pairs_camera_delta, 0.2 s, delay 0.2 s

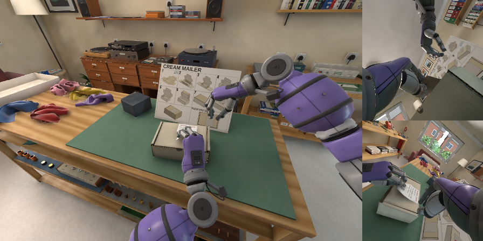R 123 -16 497, -16 74 65, -93 -34 15, 8, tips 15 35 124, 21 59 125, 4 58 125, -12 59 122. L 17 54 479, -33 -29 90, -15 96 25, 0, tips 14 -42 124, 22 -52 125, 5 -53 124, -12 -46 121. Base. Head 0 38. Camera 1292, 0 -79 -62

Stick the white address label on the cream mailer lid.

R: position x=+0 y=+0 z=+0 grip=+1 thumb thumb_x=+0 thumb_y=+0 thumb_z=+0 index index_x=+0 index_y=+0 index_z=+0 | L: position x=+1 y=+0 z=+0 rotation rx=+0.0 ry=+0.0 rz=+0.0 thumb thumb_x=+4 thumb_y=-15 thumb_z=-6 index index_x=-2 index_y=+10 index_z=-4 middle middle_x=+0 middle_y=+8 middle_z=-5 ring ring_x=+0 ring_y=+1 ring_z=+0 | base forward=+0 left=+0 turn_left=+0.0 | head pan=-0.1 tilt=+0.0
